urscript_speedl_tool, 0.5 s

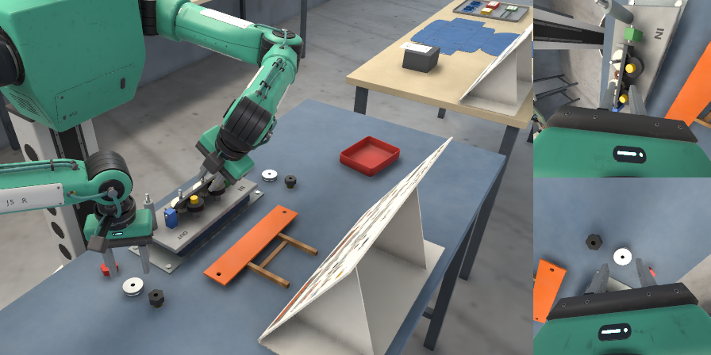R -264 654 637, 0 100 -1, -99 0 -14, 50. L -128 585 827, -44 84 31, 69 54 -49, 25. Base. Camera 713, 0 57 82, 100 1 0

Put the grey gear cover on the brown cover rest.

speedl(in_tool([0.000, 0.000, 0.000, 0.00, 0.00, 0.00]), a=5) # right
rq_move(139) # right
speedl(in_tool([-0.002, -0.006, 0.015, 0.02, 0.00, -0.02]), a=5) # left
rq_move(196) # left
set_base([0.000, 0.000, 0.000])
